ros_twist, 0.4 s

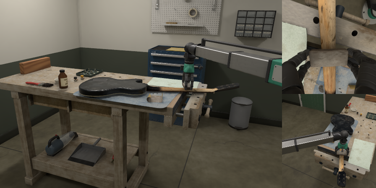R -6 -961 52, 0 0 -100, 45 90 0, 95, tips 18 -56 147, 18 54 147, -18 55 147, -18 -57 147. Camera 913 279 508, -40 -86 -33, -91 42 1

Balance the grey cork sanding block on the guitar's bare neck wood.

twist: {linear: {x: 0.000, y: 0.001, z: -0.008}, angular: {x: 0.00, y: 0.00, z: 0.00}}
gripper: {position: 0.080}
thumb: {thumb_x: 0.000, thumb_y: 0.000, thumb_z: 0.000}
index: {index_x: 0.000, index_y: 0.000, index_z: 0.000}
middle: {middle_x: 0.000, middle_y: 0.000, middle_z: 0.000}
ring: {ring_x: 0.000, ring_y: 0.000, ring_z: 0.000}
